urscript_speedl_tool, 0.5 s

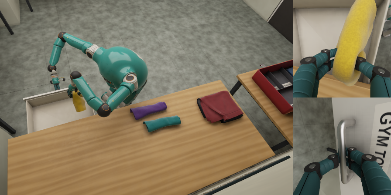R -669 1453 957, 27 64 -72, 23 -77 -60, 0, tips 0 -3 143, 12 0 144, -12 1 144. L -454 1232 804, -26 97 -2, 90 25 36, 19, tips 0 23 146, 12 -13 147, -12 -13 147. Base. Camera 2130, 7 83 55, 100 -8 0

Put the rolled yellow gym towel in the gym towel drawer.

speedl(in_tool([0.000, 0.000, 0.000, 0.00, 0.00, 0.00]), a=5) # right
rq_move(255) # right
set_thumb([0.000, 0.000, 0.000]) # right
set_index([0.000, 0.000, 0.000]) # right
set_middle([0.000, 0.000, 0.000]) # right
speedl(in_tool([0.000, 0.000, 0.000, 0.00, 0.00, 0.00]), a=5) # left
rq_move(224) # left
set_thumb([0.000, 0.000, 0.000]) # left
set_index([0.000, -0.002, 0.001]) # left
set_middle([0.000, -0.002, 0.002]) # left
set_base([0.000, 0.000, 0.000])
